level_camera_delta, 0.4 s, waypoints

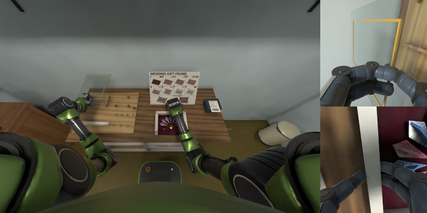R 92 809 446, 2 100 -3, 0 -3 -100, 17, tips 0 -18 145, 12 17 146, -12 16 146. L -485 594 458, -1 38 93, 0 93 -38, 0, tips 0 24 145, 12 19 116, -12 19 116. Base. Head 0 57. Camera 1654, 0 85 53, 100 0 0

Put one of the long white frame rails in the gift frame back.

R500500500500500500509t500495500i500505500m500505500 L500500500500500500501t500475489i500505499m500505499 B500500500
